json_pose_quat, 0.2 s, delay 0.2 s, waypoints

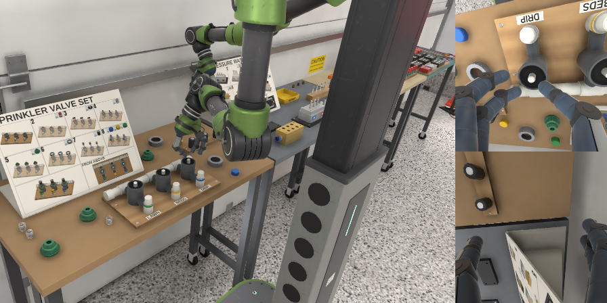R 643 -224 171, 0 0 -100, 100 0 0, 126, tips 0 -75 146, 12 74 147, -12 74 147. L 376 107 116, 4 -15 -99, 24 96 -14, 29, tips 0 18 146, 12 -36 147, -12 -20 147. Camera -433 893 792, 55 -67 -50, -73 -67 11
{"right": {"position": [0.643, -0.224, 0.171], "rotation": [0.001, -0.707, -0.707, 0.001], "gripper": 0.126, "thumb": [0.000, -0.075, 0.146], "index": [0.012, 0.074, 0.147], "middle": [-0.012, 0.074, 0.147]}, "left": {"position": [0.376, 0.107, 0.116], "rotation": [0.028, 0.121, 0.989, -0.074], "gripper": 0.029, "thumb": [0.000, 0.018, 0.146], "index": [0.012, -0.036, 0.147], "middle": [-0.012, -0.020, 0.147]}}

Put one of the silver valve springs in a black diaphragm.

{"right": {"rotation": [0.000, -0.707, -0.707, 0.001]}, "left": {"position": [0.373, 0.166, 0.120], "rotation": [0.010, 0.100, 0.994, -0.041], "gripper": 0.032, "thumb": [0.000, 0.025, 0.146], "index": [0.012, -0.025, 0.147], "middle": [-0.012, -0.024, 0.147]}}
